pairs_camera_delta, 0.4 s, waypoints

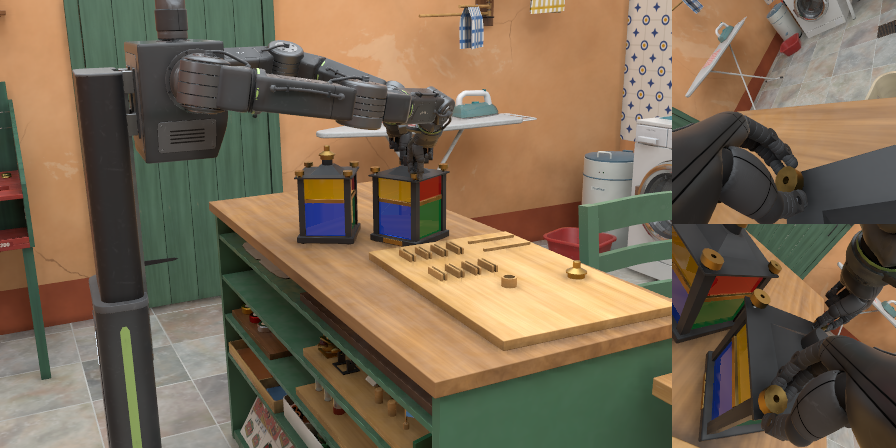R 200 -123 1865, 4 97 26, -21 -24 95, 19, tips 12 23 104, 20 56 105, 5 54 105, -8 34 55, -18 32 50. L 184 -169 2034, 3 96 26, -30 26 -92, 20, tips 13 -22 104, 20 -54 105, 5 -56 105, -8 -34 55, -18 -33 50. Base. Camera 572, -3 -96 -26

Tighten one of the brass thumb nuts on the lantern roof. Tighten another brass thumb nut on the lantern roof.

R: position x=-3 y=+0 z=-1 rotation rx=+2.0 ry=+47.3 rz=+13.1 grip=-19 thumb thumb_x=+2 thumb_y=+12 thumb_z=-3 index index_x=-1 index_y=-7 index_z=-2 middle middle_x=+0 middle_y=-4 middle_z=-2 ring ring_x=+0 ring_y=+0 ring_z=-3 little little_x=+1 little_y=+0 little_z=-3 | L: position x=-2 y=-1 z=-1 rotation rx=+1.3 ry=+47.6 rz=+13.1 grip=-19 thumb thumb_x=-1 thumb_y=-12 thumb_z=-3 index index_x=-1 index_y=+5 index_z=-1 middle middle_x=+0 middle_y=+5 middle_z=-1 ring ring_x=+0 ring_y=+0 ring_z=-4 little little_x=+1 little_y=+0 little_z=-3 | base forward=+0 left=+0 turn_left=+0.0
